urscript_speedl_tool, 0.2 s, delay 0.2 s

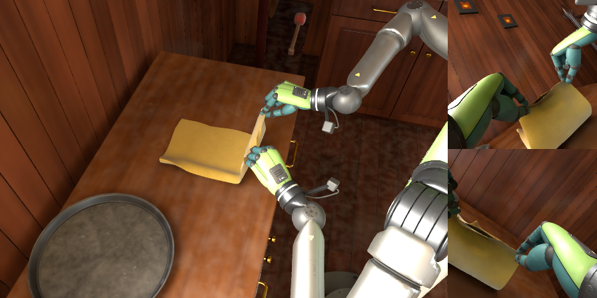R 114 790 776, -58 79 18, -76 -61 22, 0, tips 14 38 125, 17 51 126, 6 44 64, -10 41 57, -22 41 52. L 78 788 628, -43 52 73, 34 85 -40, 0, tips 15 -36 125, 17 -51 126, 7 -44 64, -10 -41 57, -21 -41 52. Camera 927, 0 78 63, 100 0 0

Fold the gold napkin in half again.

speedl(in_tool([0.002, 0.121, 0.056, 0.38, 0.00, 0.00]), a=5) # right
rq_move(255) # right
set_thumb([0.000, 0.000, 0.000]) # right
set_index([0.000, 0.000, 0.000]) # right
set_middle([0.000, 0.000, 0.000]) # right
set_ring([0.000, 0.005, -0.005]) # right
set_little([0.000, 0.000, 0.000]) # right
speedl(in_tool([-0.079, -0.085, 0.070, -0.45, 0.01, -0.44]), a=5) # left
rq_move(255) # left
set_thumb([0.000, 0.000, 0.000]) # left
set_index([0.000, 0.000, 0.000]) # left
set_middle([0.000, 0.000, 0.000]) # left
set_ring([0.000, 0.000, 0.000]) # left
set_little([-0.002, -0.005, -0.005]) # left
